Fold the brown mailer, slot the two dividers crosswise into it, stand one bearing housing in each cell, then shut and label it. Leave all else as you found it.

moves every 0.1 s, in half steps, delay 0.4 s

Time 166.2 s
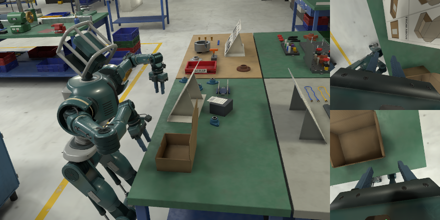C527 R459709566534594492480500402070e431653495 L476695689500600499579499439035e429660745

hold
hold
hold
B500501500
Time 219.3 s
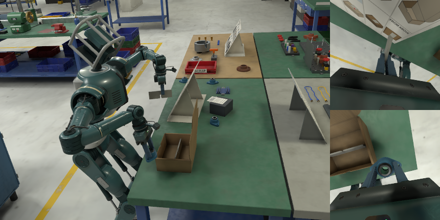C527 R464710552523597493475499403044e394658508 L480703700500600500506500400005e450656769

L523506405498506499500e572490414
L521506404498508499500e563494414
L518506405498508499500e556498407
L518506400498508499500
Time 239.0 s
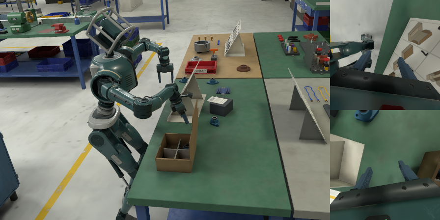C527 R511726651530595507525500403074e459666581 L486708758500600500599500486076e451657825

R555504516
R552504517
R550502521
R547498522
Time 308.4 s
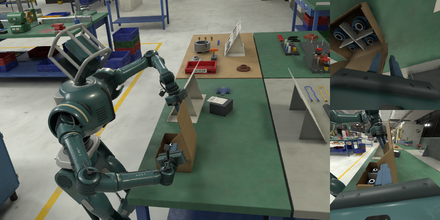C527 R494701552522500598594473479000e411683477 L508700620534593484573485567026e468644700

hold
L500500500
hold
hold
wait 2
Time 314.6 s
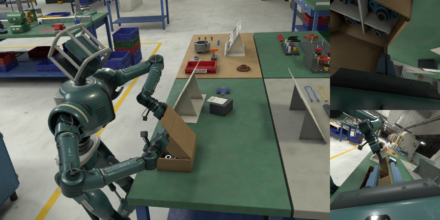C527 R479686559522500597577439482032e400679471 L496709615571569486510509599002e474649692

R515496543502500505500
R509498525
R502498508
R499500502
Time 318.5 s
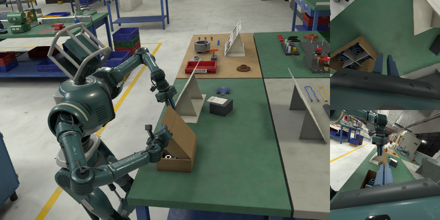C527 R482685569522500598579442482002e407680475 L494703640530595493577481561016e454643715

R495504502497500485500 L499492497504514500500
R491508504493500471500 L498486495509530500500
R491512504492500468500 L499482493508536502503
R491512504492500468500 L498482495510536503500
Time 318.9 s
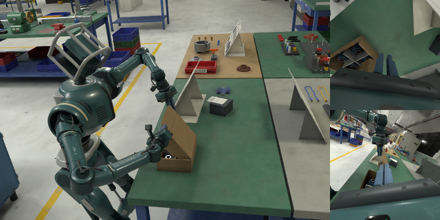C527 R482685569522500598579442482002e407680475 L494703640529595493577481561011e454644715

R492514502492500468500 L498482495510536503497
R494514503492500468500 L501482494510536503500
R494514503493500467500 L500482496510536503500e502486492
R494514503493500467500 L498482495508536502500e502484492
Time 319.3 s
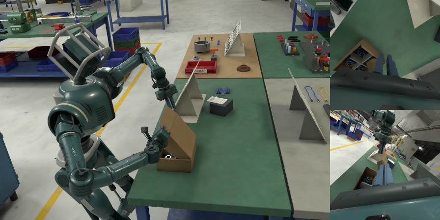C527 R480687570522500598566427485002e406682475 L494700639527596492588479542014e454643715

R494512503492500468500 L498482495508534502500
R495512502492500468500 L498482495510534503500
R495514502493500467500 L497484494510536503500
R495516502492500466500 L497482496510536503494
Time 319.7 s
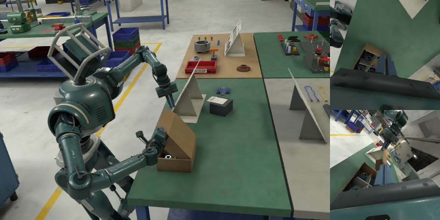C527 R478689570522500598547412489002e404685475 L493696638523597493597478514006e455640713

R495516502492500466500 L497480496510536503500
R495516502493500467500 L500480496510536503500
R495516502492500468500 L500480496508536502500
R495516502491500467500 L498484495508536502500
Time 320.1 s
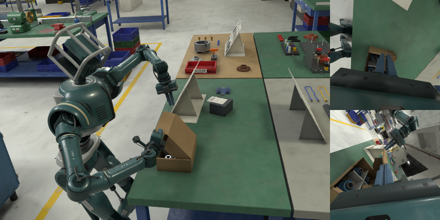C527 R477692571522500598525403494002e402688476 L493691637519598494597480486006e457638711

R496516503492500466500 L496492486508532502500
R496514503493500467500 L495500479505530503500e511488481
R496514503493500467500 L493504476505532503500e512488479
R496514503492500466500 L493504476504532502500e515492481
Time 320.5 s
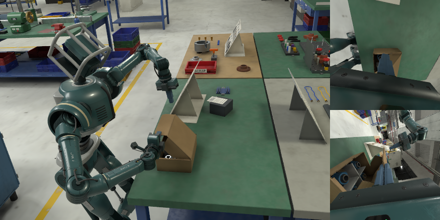C527 R475695571522500598500400500002e400691477 L493687636516599496590484458000e458636709

R498514504492500466500 L493504476504532502500
R498516504493500467500 L491504475504532502500
R499516502492500466500 L491504475503530504500
R501514503492500466500 L493504476504530505500
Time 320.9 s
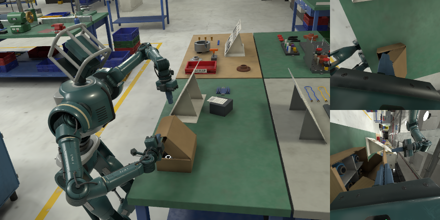C527 R475699571522500598476403505002e399695478 L491687631513599497577488437000e461634705

R502512501492500466500 L493502476505532503500
R502512501493500467500 L493500476504532502500
R504514502492500466500 L493502476504530502500
R504514502492500466500 L493504476504530502500
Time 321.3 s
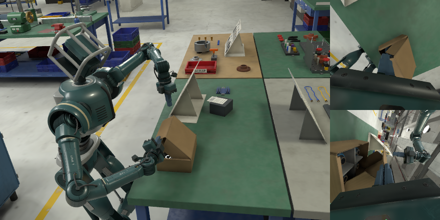C527 R474702571522500598452413511002e397698480 L490688626509599497560492420000e464633701

R504514502492500466500 L493502476503532504500
R504514502491500467500 L494504474503532504500e513494473
R504514502492500468500 L492512468504530502500
R501514503491500470500 L492518464503530504500
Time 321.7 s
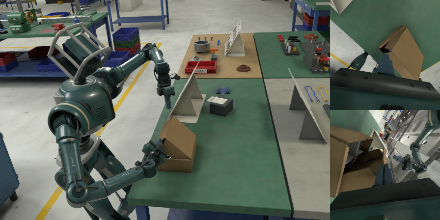C527 R475705571522500598432428515002e397702482 L488688620507600498539496408000e468633695

R496516503493500476500 L492520461501528503500
R494520503494500478500 L492520461501528503500
R492522502494500481500 L491520463501530503500
R492520502494500481500e493506501 L492522466501530503500
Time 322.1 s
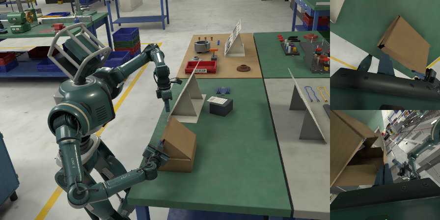C527 R476708571522499598417448518002e396706484 L486690613504600499516499401000e471632689

R492522502494500481500 L492520464501528503500
R494522503495500484500 L492518464501526503500
R496514503497500489500 L495510477501518503500
R499504502
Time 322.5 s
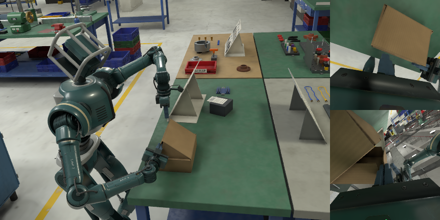C527 R474712571522500598410461520002e394708486 L485695605502600500493500400000e476634681

hold
hold
R497508501497500494500 L503520499e502502496
R496516503497500489500 L504540497
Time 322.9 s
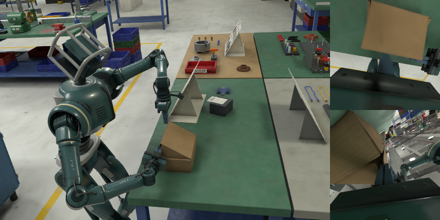C527 R473716572522499598407470521002e393710487 L483698599500600500477500403000e479636674

R495518502497500489500 L503546499
R495516502497500489500 L502542501
R496516503497500489500 L502536501
R497514501497500489500 L500530500
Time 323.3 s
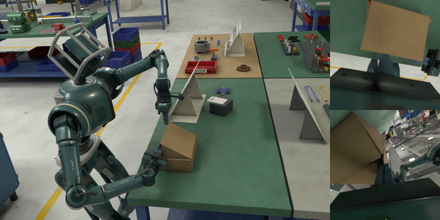C527 R473717572522499598406473521002e393710487 L484701599500600500478500403000e479636673

R499514502497500489500 L499526502
R498512504497500489500 L499522502
R498508504 L500514500
hold
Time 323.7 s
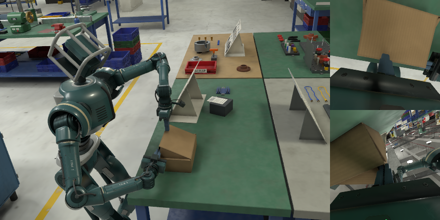C527 R472721572522499598404480521002e391712489 L484710599500600500478500403000e480641673

hold
R498498504498500499515
R495498504498500499509 L500504500
R499498502
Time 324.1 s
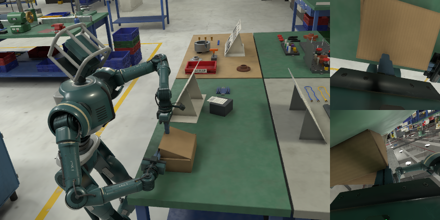C527 R471723572522499598404485521002e391713490 L484713599500600500478500403000e481643672

hold
R499498502
R496498498
R494500483 L500504500
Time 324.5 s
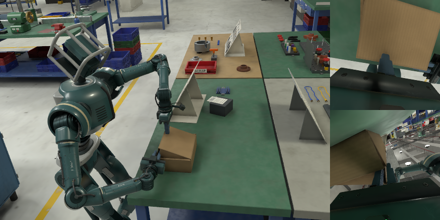C527 R470723572522500598403485521010e390713490 L484713599500600500478500403000e481643672

R493500467500500500505
R491502458
R489502458
R492502457500500500497
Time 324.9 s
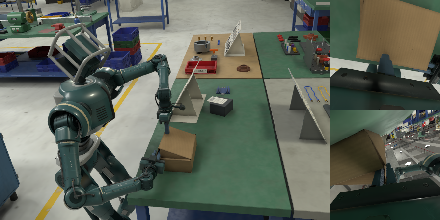C527 R470722572522500598403486522011e390713489 L484713599500600500478500403000e481643672

R491502463
R494502478
R498500492
hold
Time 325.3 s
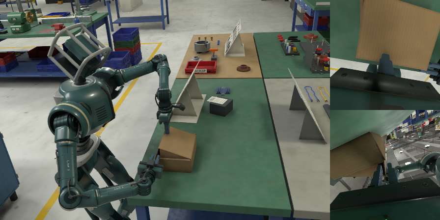C527 R468723563522500598403486522016e386711486 L484714599500600500478500403000e481643672

hold
hold
hold
L497516501
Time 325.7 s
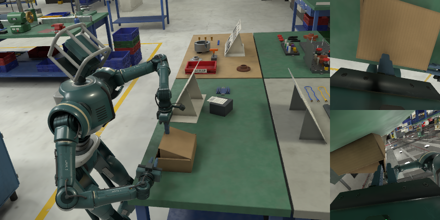C527 R467723559522500598403486521013e384709485 L484714599500600500478500403000e481643672

L495530502
L495534502
L495532502
L495530502
L495526502e502504496
L496520503
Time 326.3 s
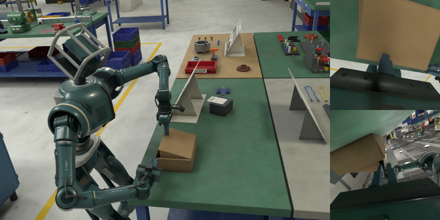C527 R467723559522500598403486521013e384709485 L483716599500600500478500403000e481644672

L499516502
L499516502
L499516502
hold
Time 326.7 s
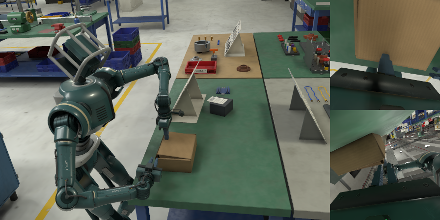C527 R467723559522500598403486521013e384709485 L482723599500600500478500403000e482647671

L500504500
hold
hold
L500504500
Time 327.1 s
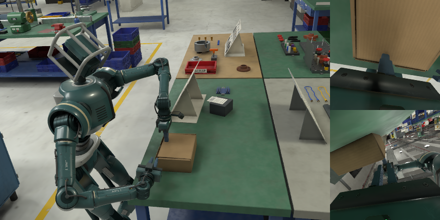C527 R467723559522500598403486521013e384709485 L482726599500600500478500403000e482648671

hold
L500506500
L500508500
hold
hold
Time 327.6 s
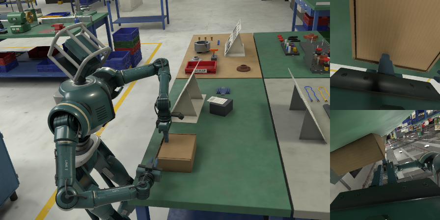C527 R467723559522500598403486521013e384709485 L482727599500600500478500403000e482649671

hold
L500492500
L500484500
L500478500
L499476502
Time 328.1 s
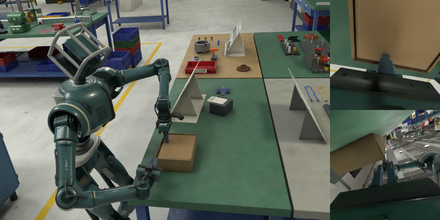C527 R467723559522500598403486521013e384709485 L482727599500600500478500403000e482649671

L499468511
L497460519
L495456522
L495460522
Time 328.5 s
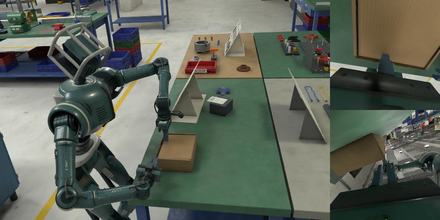C527 R467723559522500598403486521013e384709485 L482724599500600500478500403000e482648671

L499476515
hold
L500500500
hold
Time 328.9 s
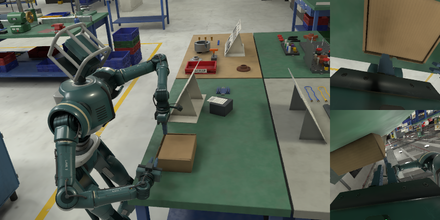C527 R467723559522500598403486521013e384709485 L481715604500600500478500403000e480644676

R500496500501502503504 L499500502500500500514
R502484496503504511500 L499498515500500500508
R504470493506506519500 L496494528500500500514
R505462491508506523500 L495494534
R504462489508508523500 L495494534500500500513
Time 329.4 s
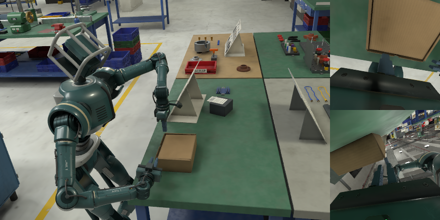C527 R467723559522500598403486521013e384709485 L481713605500600500478500403000e479642678

R502464488508508523500 L494494531e483492532
R503464490507508524500 L493492533500502500507e483492532
R511470492508508527500 L494492531
R517480494510508528505 L494494531500500500507
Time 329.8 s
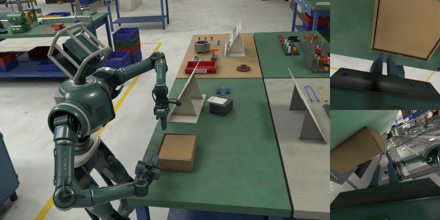C527 R467717558525499597407473524017e383706482 L480712610500600500478500403015e477642684

R517486494510508528500 L493498533
R517482494510508528503 L492496535500500500507
R518482492510510528500 L492496535
R518484492508510527500 L493496533502500501507
